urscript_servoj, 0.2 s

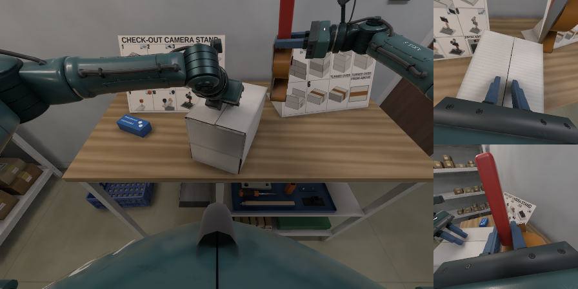R joints 86 39 -82 49 -19 59 89, 679 -183 1168, 37 92 -16, 93 -34 16, 22. L joints 91 21 -90 101 54 -69 65, 547 -27 1054, 62 -26 -74, -39 -92 0, 24. Torso joints 428. Base. Head 0 48. Camera 108 0 1354, 67 0 -74, 0 -100 0
servoj([1.5047, 0.6746, -1.4237, 0.8576, -0.3239, 1.0306, 1.5614]) # right
rq_move(204) # right
servoj([1.5859, 0.3589, -1.5735, 1.7557, 0.9347, -1.1970, 1.1287]) # left
rq_move(199) # left
set_torso([0.428])
set_base([0.000, 0.000, 0.0000])
set_head([0.0018, 0.8386])

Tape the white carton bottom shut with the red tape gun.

servoj([1.4564, 0.6260, -1.3618, 0.8319, -0.2659, 0.9862, 1.5130]) # right
rq_move(255) # right
servoj([1.5797, 0.3578, -1.5776, 1.7484, 0.9373, -1.1922, 1.1252]) # left
